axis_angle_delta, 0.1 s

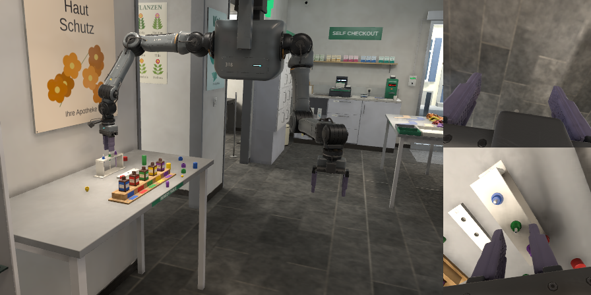R 195 -666 1009, 0 0 -100, -41 -91 0, 33. L 465 420 1026, 0 0 -100, 0 -100 0, 94. Base. Camera 1745 386 1473, -93 -27 -24, -29 96 3

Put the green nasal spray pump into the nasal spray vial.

right position: 0.1 0.1 -2.0; rotation: -0.75 -0.37 -0.54 0.1
left position: 0.0 0.0 0.0
base: 0.0 0.0 0.0
